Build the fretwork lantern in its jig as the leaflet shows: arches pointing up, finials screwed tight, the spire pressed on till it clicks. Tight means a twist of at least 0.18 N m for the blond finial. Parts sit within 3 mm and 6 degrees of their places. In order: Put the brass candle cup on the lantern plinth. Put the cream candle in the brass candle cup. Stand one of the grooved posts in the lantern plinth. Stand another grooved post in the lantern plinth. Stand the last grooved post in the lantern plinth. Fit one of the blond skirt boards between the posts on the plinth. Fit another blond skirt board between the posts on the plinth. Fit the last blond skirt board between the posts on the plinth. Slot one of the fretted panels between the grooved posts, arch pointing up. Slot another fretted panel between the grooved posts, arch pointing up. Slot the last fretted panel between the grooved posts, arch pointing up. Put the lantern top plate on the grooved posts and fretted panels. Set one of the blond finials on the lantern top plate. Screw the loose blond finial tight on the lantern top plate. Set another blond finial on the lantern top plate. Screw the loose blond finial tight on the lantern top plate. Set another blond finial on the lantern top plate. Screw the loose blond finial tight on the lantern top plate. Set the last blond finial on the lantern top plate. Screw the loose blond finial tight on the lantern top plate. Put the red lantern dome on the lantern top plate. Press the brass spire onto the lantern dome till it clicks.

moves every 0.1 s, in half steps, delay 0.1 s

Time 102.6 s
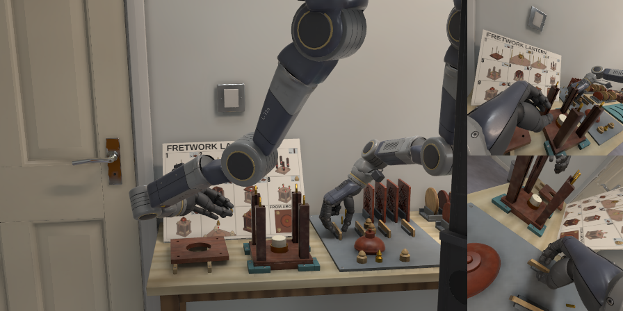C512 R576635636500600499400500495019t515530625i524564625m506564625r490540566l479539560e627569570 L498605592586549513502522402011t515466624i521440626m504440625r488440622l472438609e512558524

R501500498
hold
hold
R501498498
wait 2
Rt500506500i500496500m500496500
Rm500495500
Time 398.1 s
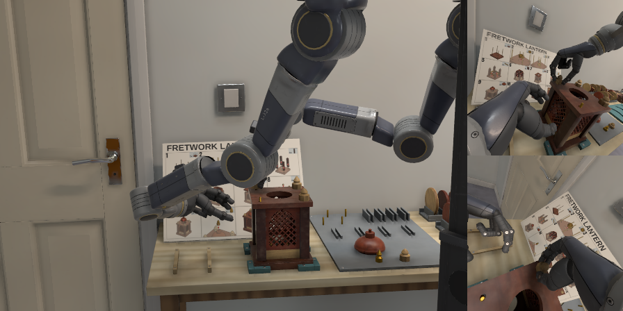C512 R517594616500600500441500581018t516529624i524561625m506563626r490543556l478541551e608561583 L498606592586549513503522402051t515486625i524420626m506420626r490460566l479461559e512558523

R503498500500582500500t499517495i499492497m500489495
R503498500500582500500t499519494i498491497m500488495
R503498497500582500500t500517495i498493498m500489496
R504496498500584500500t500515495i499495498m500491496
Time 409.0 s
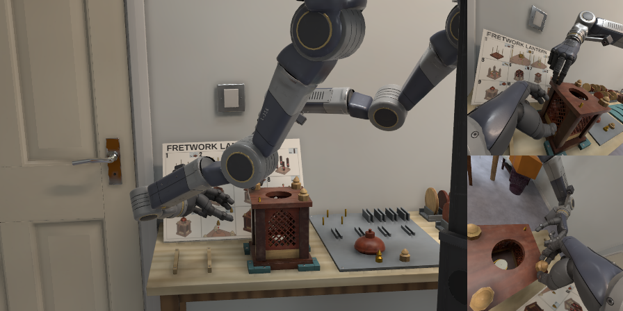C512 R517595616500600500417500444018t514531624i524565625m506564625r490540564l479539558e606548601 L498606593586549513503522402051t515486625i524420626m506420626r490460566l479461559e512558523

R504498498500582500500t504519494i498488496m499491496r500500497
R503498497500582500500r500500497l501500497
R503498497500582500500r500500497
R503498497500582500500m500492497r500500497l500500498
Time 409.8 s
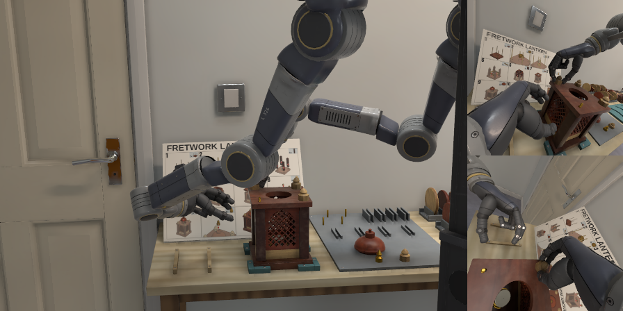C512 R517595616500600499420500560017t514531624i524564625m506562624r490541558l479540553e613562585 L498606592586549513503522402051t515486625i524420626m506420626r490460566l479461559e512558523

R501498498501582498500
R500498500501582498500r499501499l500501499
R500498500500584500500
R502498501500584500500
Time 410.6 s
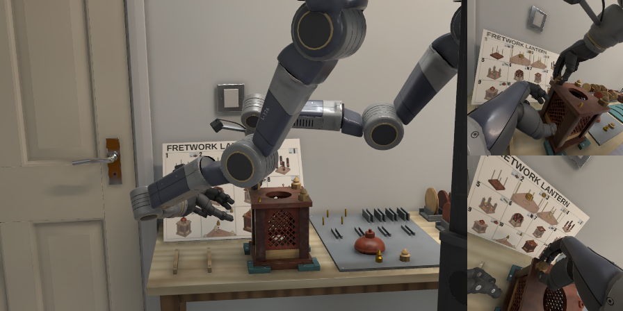C512 R517595616500600500531500595017t513530624i523563625m506562624r490543556l478542551e587549580 L498605592586549514503522402051t515486625i524420626m506420626r490460566l479461559e512558523

R503498500500566500500
R503498500498544499500t506520493m500494498
hold
hold
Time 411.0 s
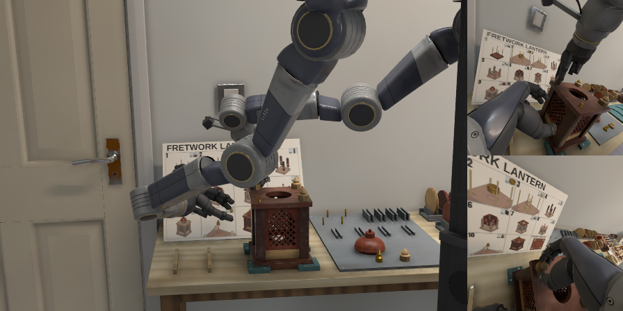C512 R517595616500600500560500580017t513530624i523563625m506562624r490543556l478542551e578540578 L498606592586549514503522402051t515486625i524420626m506420626r490460566l479461559e512558523

R506498500t506519494i499491497
R504498498500496500500t503509498i499496499m500497499
R504500498500478500500t499500500i500501500m500501500
R504500501498454499500t499498500i500501500m500502500
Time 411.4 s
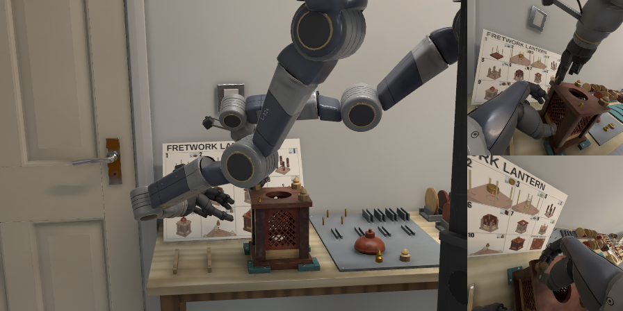C512 R517595616499600501554500584019t514529624i524564625m506562625r490543556l478542551e580543578 L498606592586549513503522402051t515486625i524420626m506420626r490460566l479461559e512558523

R504500501498426499500t499497500i500502500m500503500
R504500498498404499500t500497500i500504500m500504500
R505500497500394500500t501496500i500505500m500506500r500499502l500499501
R504498498500392500500t501495500i500504500m500506500r500498506l501498505e591546519
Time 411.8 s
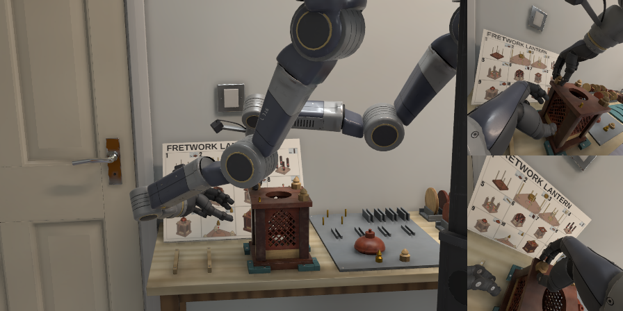C512 R517595616500600500491500600028t513525624i524568625m506567625r490543556l478542551e597556581 L498606592586549514503522402051t515486625i524420626m506420626r490460566l479461559e512558523

R503498497500392500500t501497500i500503500r500499504l501498504
R503498497499392502500t501499500r500497504l501498506
R503498497499394502500r500498504
R503498500499398502500l500500504
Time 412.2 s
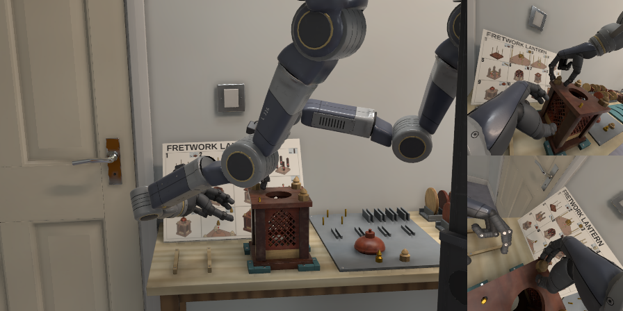C512 R517595616501600500422501563034t515522624i524571625m506571625r490540562l479539557e613562584 L498606592586549514503522402051t515486625i524420626m506420626r490460566l479461559e512558523

R503500500499398502500l500500502
R502498501499398502500r500500502
R502498501499396502500
R502498501499394502500r500501501
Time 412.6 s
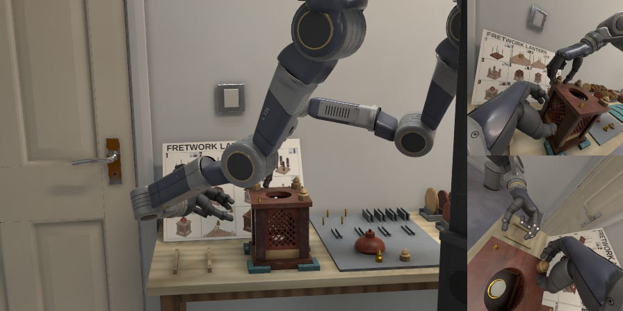C512 R517595616501600501400501491034t515522624i524571625m506571625r490540565l478539559e614557593 L498606592586549514503522402051t515486625i524420626m506420626r490460566l479461559e512558523

R503498500497394500500r500501501
R501496498497396500500
R500494497497412500500
R501494496497432500500
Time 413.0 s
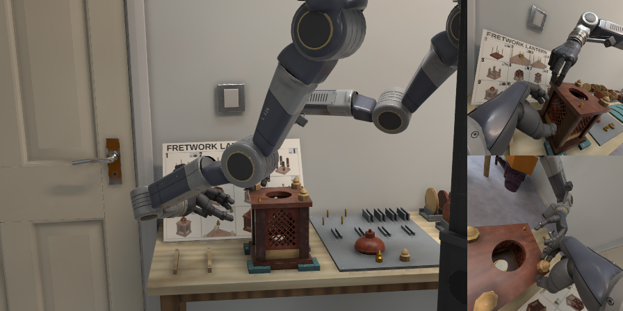C512 R517595616500600500433501426034t515522624i524571625m506571625r490540566l478539559e600542603 L498606593586549513503522402051t515486625i524420626m506420626r490460566l479461559e512558523

R503494497499460502500
R503496497500484500500
R505498497
R506498500500500500500
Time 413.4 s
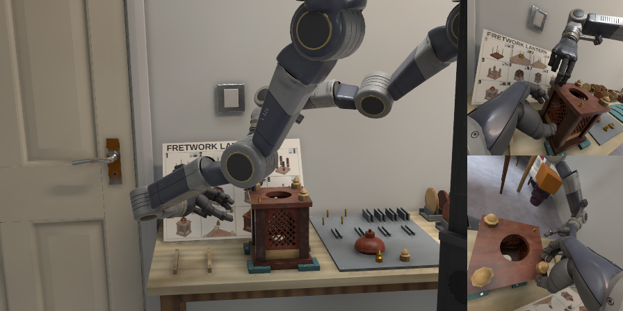C512 R517595616500600500448500415034t515522624i524571625m506571625r490540566l478539559e594536603 L498606592586549513503522402051t515486625i524420626m506420626r490460566l479461559e512558523

hold
Rt500501500i500499500
Rt500504500i500496500m501496500
R503496500
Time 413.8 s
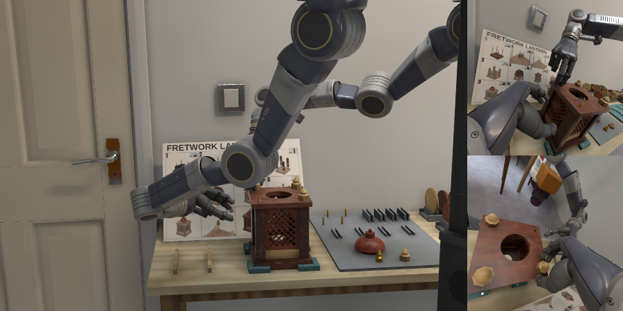C512 R517595616500600500448500415031t515523624i524570625m506570625r490540566l478539559e594536604 L498606592586549513503522402051t515486625i524420626m506420626r490460566l479461559e512558523

Rt500504500i500496500
R504498498500502500500t500503500i500496500m500496500
Rt500503500i500496500
Rt500503500i500496500m500496500
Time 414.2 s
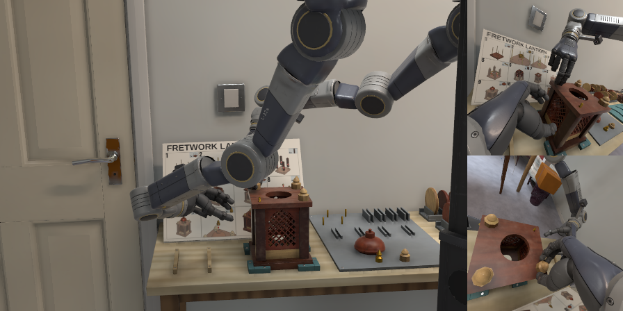C512 R517595616500600500447500415023t515527624i524565625m506566625r490540566l478539559e594537604 L498606592586549514503522402051t515486625i524420626m506420626r490460566l479461559e512558523

R503498500500516500500t500504500i500501500m500501500
R503498500500540500500t501505499i499498499m500498499r500500499
R504498498502562501500t501513496i499494498m499495498r500500497l501501498
R505498497502574501500t502519494i499489497m499491497e570562483
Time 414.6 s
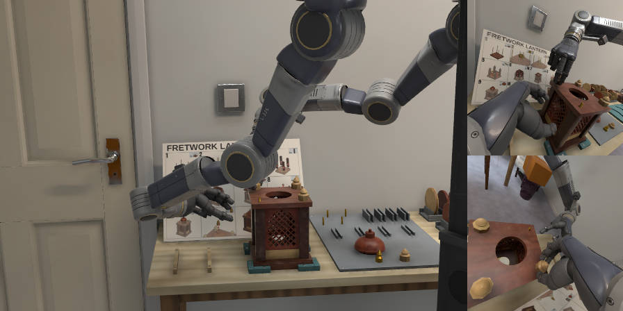C512 R517595616500600500426500433020t514530624i524565625m506565625r490540565l479539559e602545602 L498606593586549513503522402051t515486625i524420626m506420626r490460566l479461559e512558523

R505498497500580500500t503519494r500500497l501501497
R503498497499582502500i498489497m500490497r500500497
R503498497500582500500i498489497r500500497l500500498
R504498498500582500500t504519494r500500497l500500498
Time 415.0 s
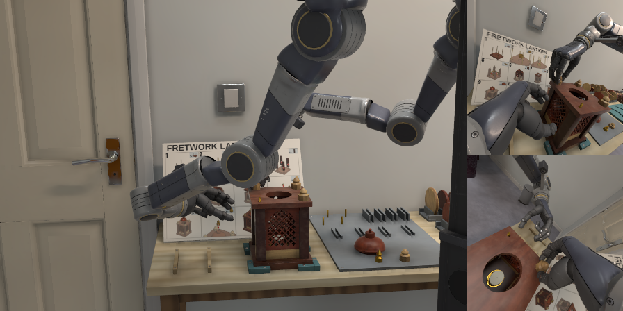C512 R517595616500600500401500487018t514530624i524564625m506564625r490540561l479540556e614556595 L498606592586549513503522402051t515486625i524420626m506420626r490460566l479461559e512558523

R504500498500584500500r500500497l500500498
R504500498500584500500
R503500497501582498500i498488496r500501497l500501498
R503500497501582498500
